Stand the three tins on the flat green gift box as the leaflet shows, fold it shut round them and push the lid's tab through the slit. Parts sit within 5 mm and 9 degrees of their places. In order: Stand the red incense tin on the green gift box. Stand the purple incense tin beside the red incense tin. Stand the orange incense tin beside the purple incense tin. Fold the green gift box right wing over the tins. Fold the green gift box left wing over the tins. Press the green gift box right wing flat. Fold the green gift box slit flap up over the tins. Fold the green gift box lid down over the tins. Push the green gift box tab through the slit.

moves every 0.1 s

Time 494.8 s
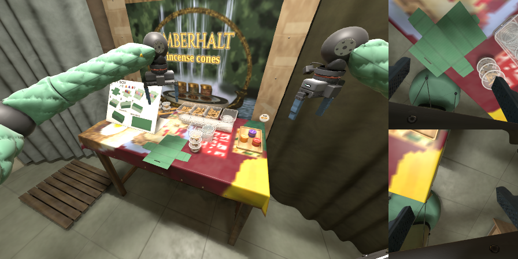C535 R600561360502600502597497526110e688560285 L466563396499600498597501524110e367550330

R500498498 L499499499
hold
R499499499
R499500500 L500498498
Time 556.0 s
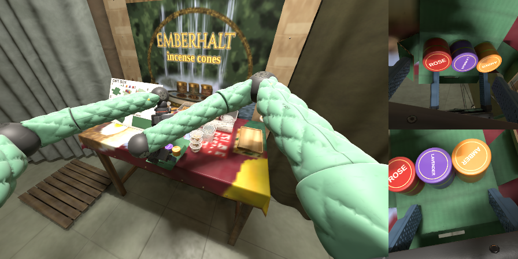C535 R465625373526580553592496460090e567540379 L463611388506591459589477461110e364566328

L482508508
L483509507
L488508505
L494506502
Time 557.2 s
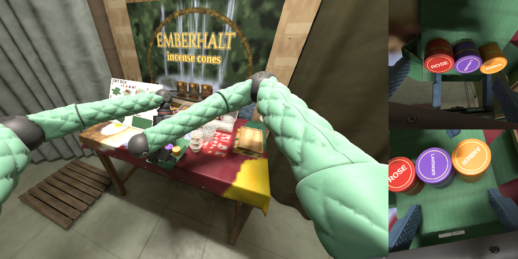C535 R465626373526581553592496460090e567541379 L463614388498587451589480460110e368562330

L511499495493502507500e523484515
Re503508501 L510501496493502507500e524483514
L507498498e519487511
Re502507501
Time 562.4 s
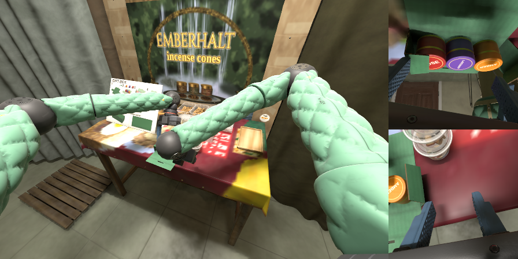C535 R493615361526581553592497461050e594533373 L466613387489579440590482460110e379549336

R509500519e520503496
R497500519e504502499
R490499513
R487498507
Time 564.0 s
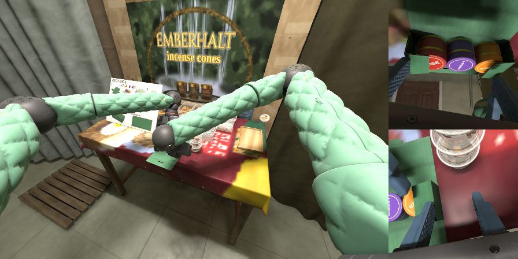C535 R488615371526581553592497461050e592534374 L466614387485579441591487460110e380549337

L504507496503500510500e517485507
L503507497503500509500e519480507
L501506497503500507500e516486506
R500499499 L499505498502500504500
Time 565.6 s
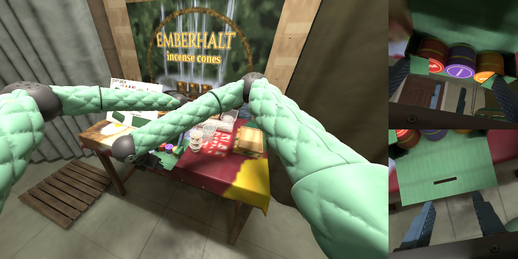C535 R456624357522587543592496460050e558542379 L467616386474579444592502460110e387539339

R490512495499500501500
hold
hold
hold
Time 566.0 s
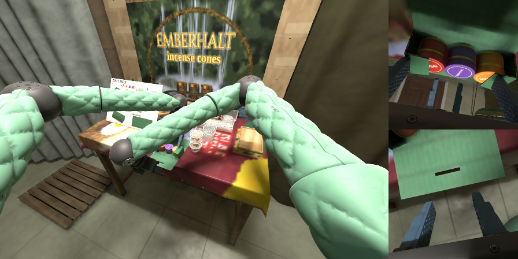C535 R454626356522588543592497460050e555544379 L467616386474579444592502460110e387539339

R502506501
R504513503
R505511506
R505503507
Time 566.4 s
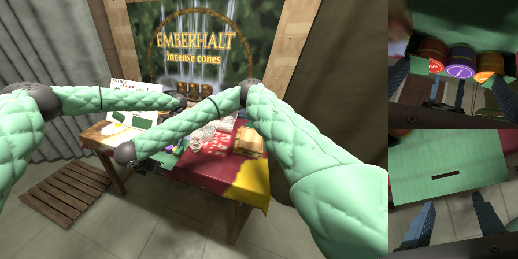C535 R455630357522588543592497460050e557547380 L467616386474579444591502460110e387539339

R503495506
R502489503
R501485503
R502482504e506489499
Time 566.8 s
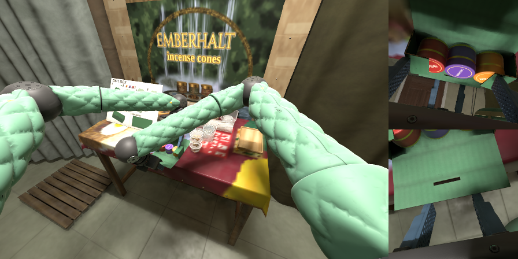C535 R456626359521588543592497461050e559545379 L467616386474579445591502460110e387539339

R502480506
R503478509501500499500
R506478512503500498500
R508479515506500498500
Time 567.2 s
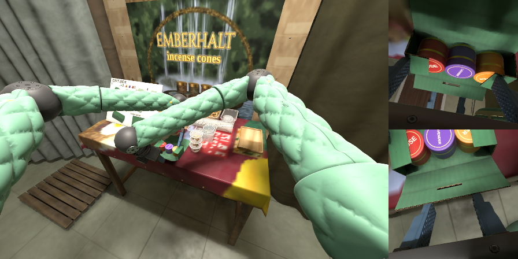C535 R458617364523586545592496461050e562538379 L467616386474579444591502460110e387539339

R509481519509500496500
R510483522511500495500
R511485525511500495500e502484497
R512490525508500496500e508488498
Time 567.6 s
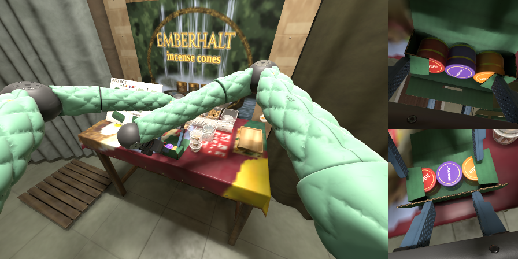C535 R462611373528577557592496460050e563531377 L467616386474579444591502460110e387539339

R513497526505500498500e514497499
R513504527e517504500
R509511519e510508501
R504514510
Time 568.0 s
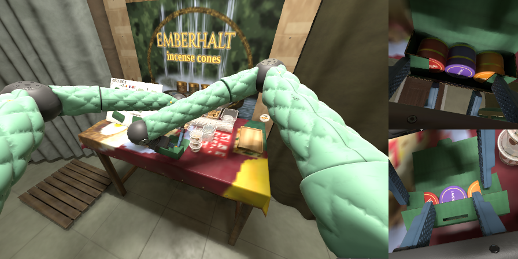C535 R466613382529576559592496460050e569530377 L467616386474579445591502460110e387539339

R502510503500500500500
R501505500
hold
hold
R496491491498500501500
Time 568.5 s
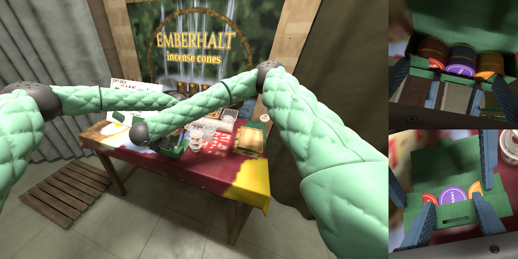C535 R467615383528576559592496460050e569531377 L467616386474579445591502460110e387539339

R491480480495500502500
R486480468490500504500
R484490462485500506500e499510502
R484504461483500507500e500520504
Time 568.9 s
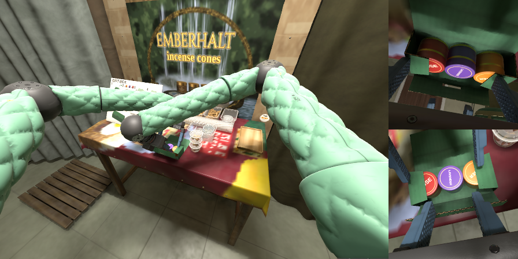C535 R462609372524584548592496461050e568531377 L467616386474579445591502460110e387539339

R487516467485500507500e499527504
R492525479489500505500
R497528492492500504500
R503519505493500503500
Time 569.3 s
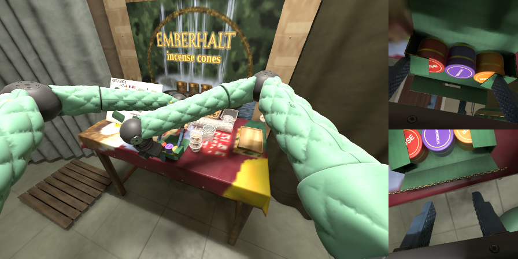C535 R458618363517593533592497461050e569541379 L467616386474579445591502460110e387539339

R507506514494500503500
R509494517495500503500
R508489516495500503500
R507489516495500502500
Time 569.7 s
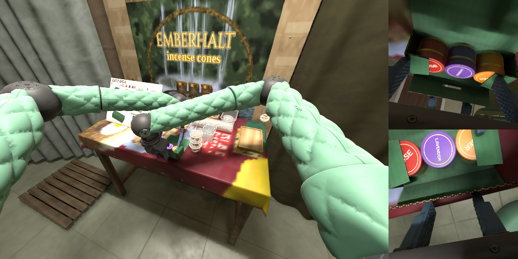C535 R461618369513596525592497462050e578544378 L467616386474579445591502460110e387539339

R506492515495500502500e515503498
R504495512e510502499
R503496509e503500499
R501500505e501504500
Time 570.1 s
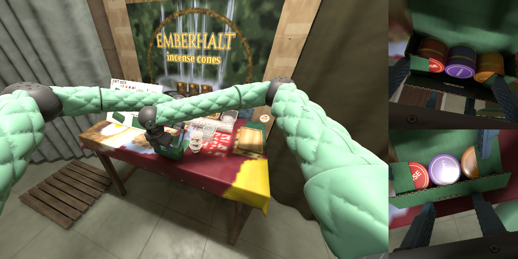C535 R463617375511597521592497462050e583544377 L467617386474579444591502460110e386540339

R501503502
R501506501
R501508501
hold
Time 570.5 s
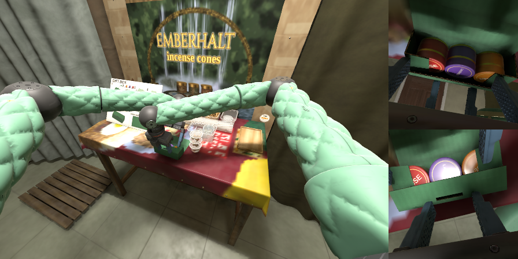C535 R464617376512597521592497462050e583545377 L467616386474579445591502460110e387539339

R500507500
hold
hold
hold
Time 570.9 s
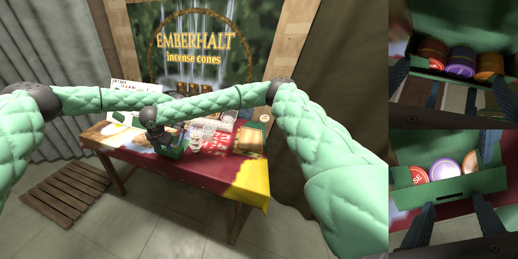C535 R464617376512597521592497462050e583545378 L467616387474579445591502460110e387539340

L502492501501500499460
L505483506503500498460
L511483517509500496460
L516491525515500493460
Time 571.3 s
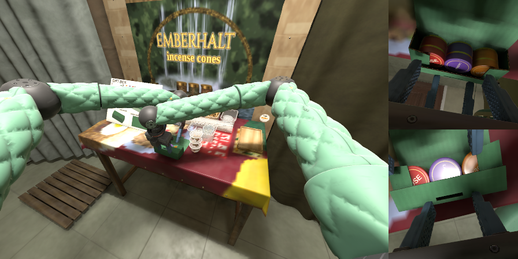C535 R464617376512597521592497462050e583544377 L469612389475581447592502460083e387537339

L518498529519500491460e503498501
L518501531521500491460
L517504531521500491460
L517507530521500490470
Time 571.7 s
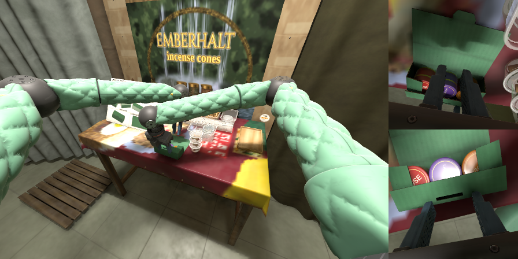C535 R464617376512597521592497462050e583544377 L477612403487596475592502460011e387535339

L515511529521500490500
L513514527521500490500
L512516525520500491500
L510515521518500492500
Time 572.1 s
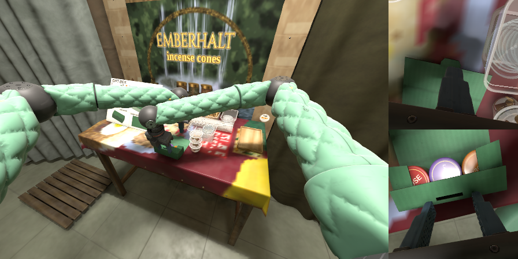C535 R464617376512597521592497462050e583544377 L483619415500600503592501461000e383540338

L506508512511500495500
L502502504
hold
hold
hold
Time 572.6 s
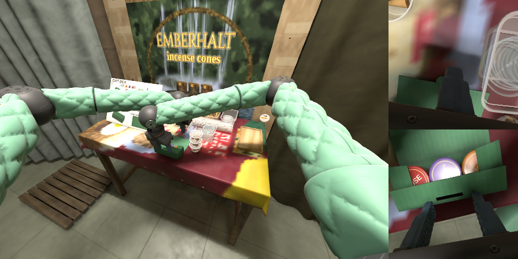C535 R464617376512597521592497462050e583544377 L484621418505599513592501461000e382542337

hold
L499500499
hold
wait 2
R501507501 L498506499
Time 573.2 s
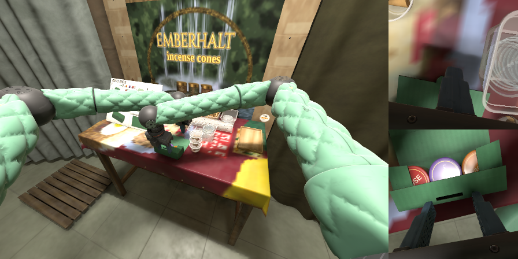C535 R464617376512597522592497462050e583544377 L484621418505599513592501461000e382542337

L497513500
R501507501 L498515500
L499511499e501508501
R501507501 L498506495e499506500
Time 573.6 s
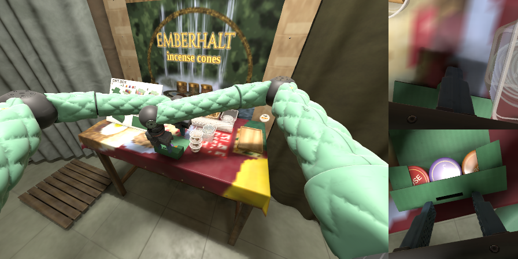C535 R464617376512597521592497462050e584544377 L484627418505599513592501461000e382545338

L497500492e496503498
R501507501 L497495492500500500500e498500499
L498492493
L499496498
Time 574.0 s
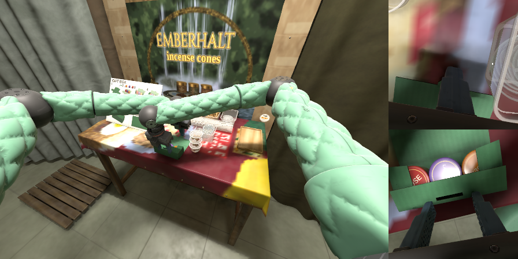C535 R464617376512597521592497462050e584544377 L483626416505599514592501461000e380543336

L501504503
L501506501
L498501496
L497497494
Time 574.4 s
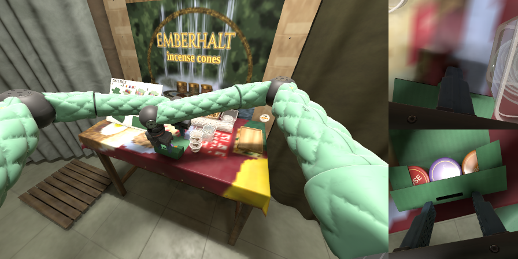C535 R464617376512597521592497462050e584544377 L483627417505599514592501461000e381544337

L497495493
L496496492
L496498491
L496499491
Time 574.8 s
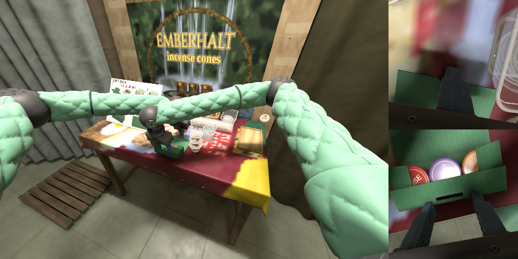C535 R464617376512597521592497462050e584545377 L482626415505599514592501461000e379543336

L496500492
L497501494
L499502496
L500501497
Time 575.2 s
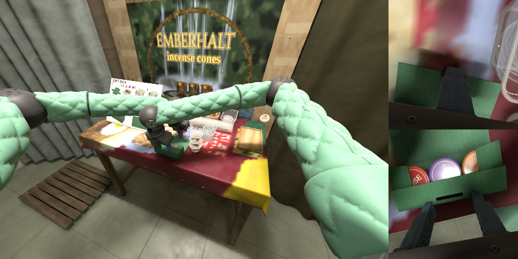C535 R464617377512597521592497462050e584544377 L481626412505599513592501461000e377543335

L500500498
hold
hold
L498497505
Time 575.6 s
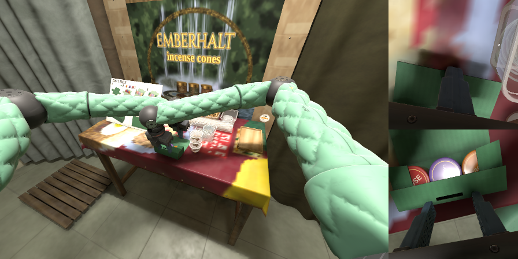C535 R464617377512597521592497462050e584545377 L481626412505599513592501461000e377543335

L495496511
L488497515496500501500
L483500514492500503500
L486504509491500504500
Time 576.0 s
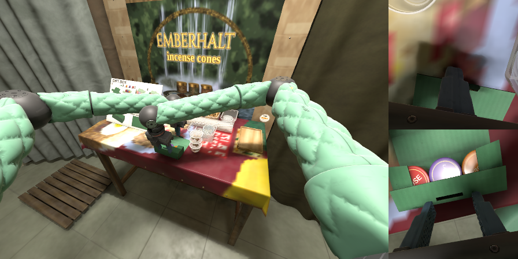C535 R464617377512597521592497462050e584544377 L476626418502600506592500461000e379544336

L494507502492500504500
L497505495495500503500
L496500492
L497494492
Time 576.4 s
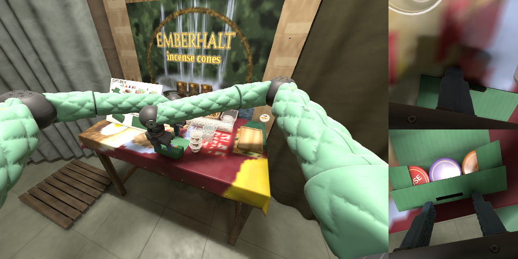C535 R464617376512597521593497462050e583544377 L474627417499600500592501461000e381545337

L498489493
L501493498
L502502502498500501500
L501507503
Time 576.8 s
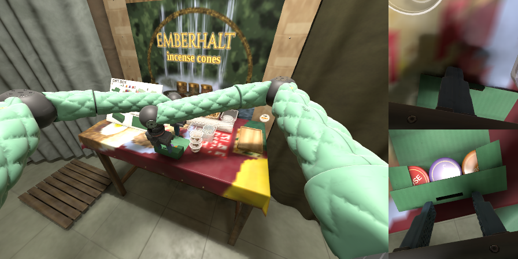C535 R464617377512597521592497462050e584544377 L475626418499600499592501461000e381544338

L500507500
L499503495
L498500493
L498496494497500501500
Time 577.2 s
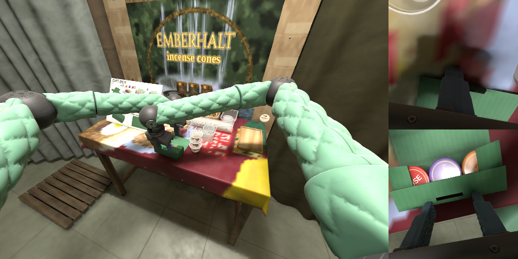C535 R464617376512597521592497462050e584544377 L474628417499600499592501461000e381545337

L498492493494500502500
L498487492491500504500
L498484491489500505500e518496508
L497482490488500505500e519493508
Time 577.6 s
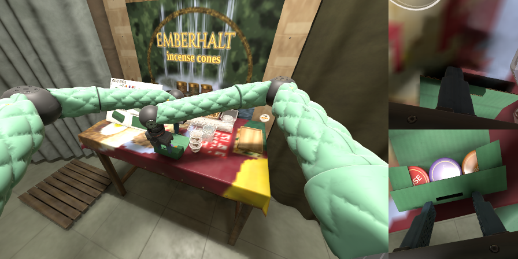C535 R464617376512597521593497462050e584544377 L474623416494599489592501461000e385542339

L496482488488500505500e517495507
L495482487488500505500
L494482487488500505500
L493482486487500505500
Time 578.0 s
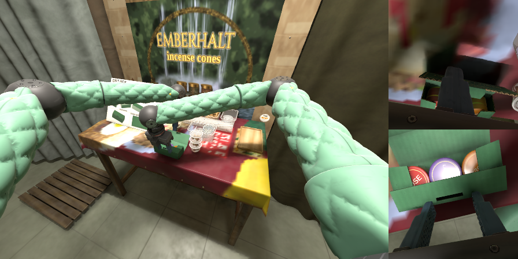C535 R464617376512597521592497462050e584544377 L472614411487595471592501460000e389538340

L493483483487500506500
L491484478487500506500
L488485474487500506500
L485488470487500505500
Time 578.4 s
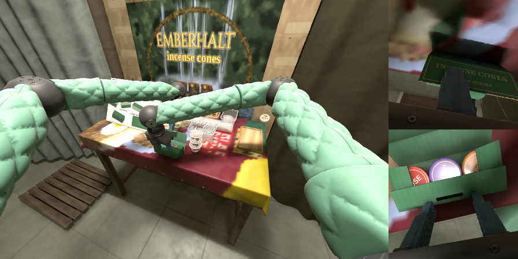C535 R464617376512597521592497462050e584544377 L468609404480587456592501460000e390536340

L484491466488500505500
L484497465490500505500e492496496
L485502466491500504500e495485495
L489506473494500503500e497491497
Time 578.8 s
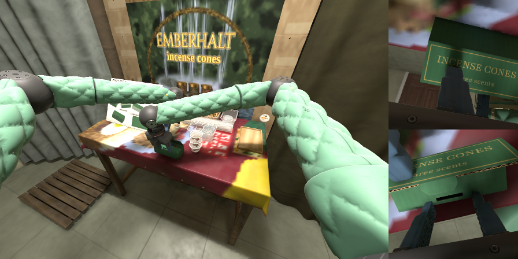C535 R464617376512597521592497462050e584544377 L462608390474578443592501460000e386532338

L492508481496500502500e497502499
L495507487
L497505492
L498504495
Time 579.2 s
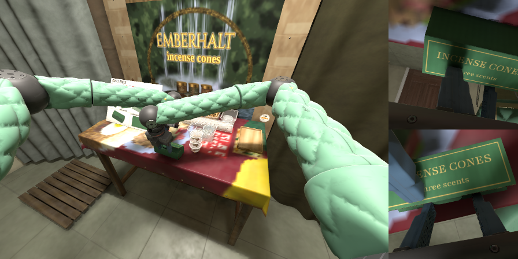C535 R464617377512597521592497462050e584544377 L460611384473576441592501460000e384531336

L498503496
hold
hold
L500500499
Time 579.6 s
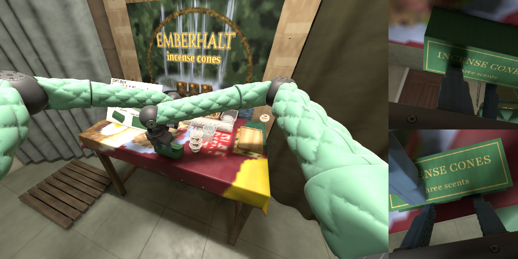C535 R464617377512597521592497462050e584544377 L459612383473576441592501460000e383532336

hold
hold
hold
R500507498
R499507496
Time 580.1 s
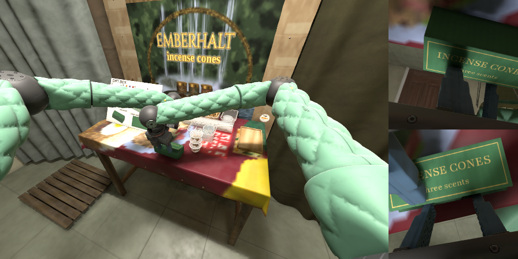C535 R464617377512597521592497462050e584544377 L459612383473576440592501460000e383532336

hold
hold
R500507498 L500500499
L500501498
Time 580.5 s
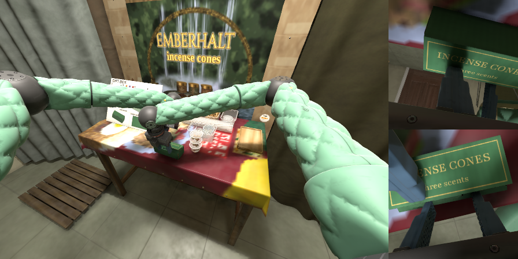C535 R464617376512597522592497462050e583544377 L459612383473576440592501460000e383532336

L500502498
hold
L500501498
hold
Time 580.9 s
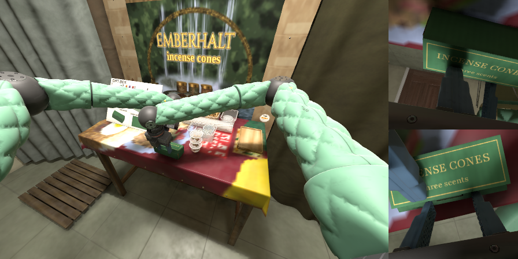C535 R464617376512597522592497462050e583544377 L459613383473576441592501460000e383532336

hold
hold
R501508500
R501508501
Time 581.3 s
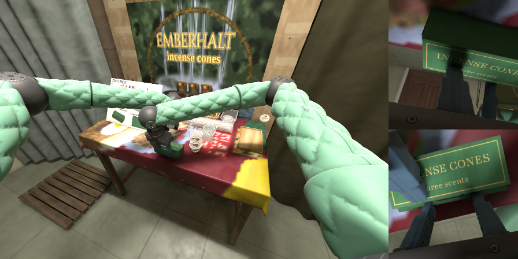C535 R464617376512597522592497462050e583544377 L459613383473576441592501460000e383532336

R501507502503500499500
R501506502506500497500 L500500499
R501505500509500496500 L499502499
R500504499510500496500 L499503498
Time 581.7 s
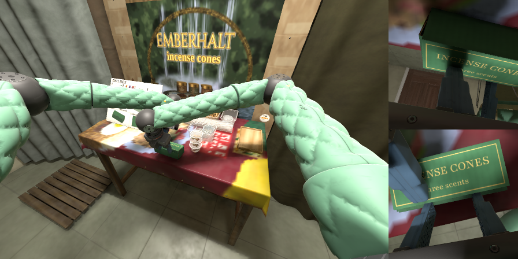C535 R464617377516593532592497461050e580542378 L459614383473576440592501460000e383533336

R500502498509500496500 L499504498
R500501498506500497500e488496501 L499505498
R500501498503500498500 L500507498
L500506498
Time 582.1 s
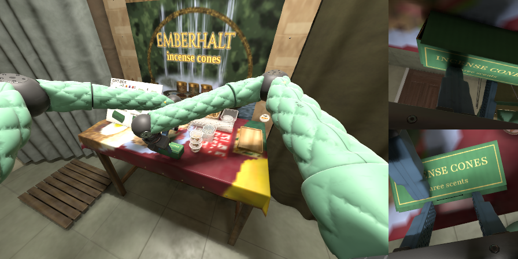C535 R464617376520590539592497461050e576539378 L460615383473576440592501460000e383533336

R500500498500500500500 L500506498
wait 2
R500500499
R501499499 L499504498
R504492497 L499497500
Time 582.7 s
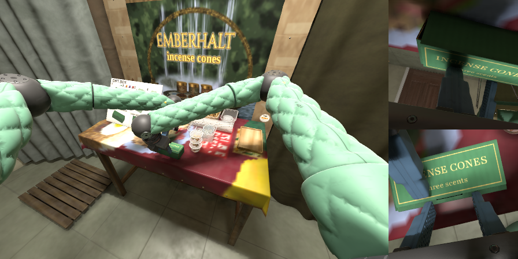C535 R464617376520590539592497461050e576539378 L460615383473575440592501460000e383534337

R511485494498500500500 L497490502501500499500e501498500
R527487491496500502500 L488488506
R544493489495500503500e553505491 L478491510502500499500
R554497489494500503500e562506486 L469498515503500499500
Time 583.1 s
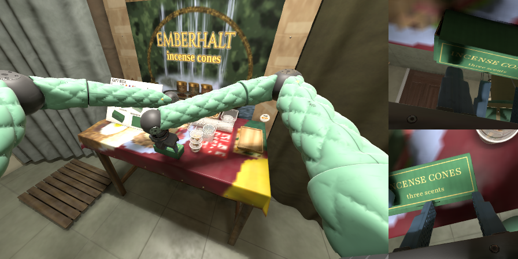C535 R475613373517592535592497461050e590538375 L455612385473576441592501460000e381531334

R556498490493500503500e565506481 L464501517503500499500
R552501491492500502500 L468507514503500499500
R543504493493500502500 L477511509503500499500
R526514495494500502500 L487516504502500499500
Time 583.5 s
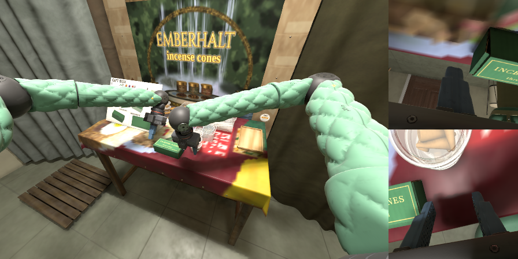C535 R496613369513596525592497462050e615540367 L442614391475579444592501460000e374533331

R508521498495500502500 L497518500e504513505
R492516503 L508513496501500500500
R484507505 L514506493
R483501504 L515501492
